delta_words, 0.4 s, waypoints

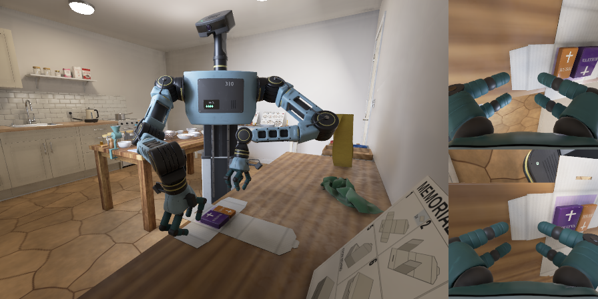R -103 333 510, 14 96 23, 51 -27 82, 38, tips 19 -27 112, 19 27 112, -19 27 112, -19 -27 112. L 48 332 750, -15 96 -23, -51 -28 -82, 36, tips 19 27 111, 19 -26 111, -19 -26 111, -19 25 111. Base. Camera 377, 0 21 98, 100 0 0

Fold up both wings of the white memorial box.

R right 1 down 11 tipnear 1 open 1t500500500i500501500m500501500r500499500 L down 11 near 1 tipaway 1 open 2t500501500i500498500m500498500r500502500
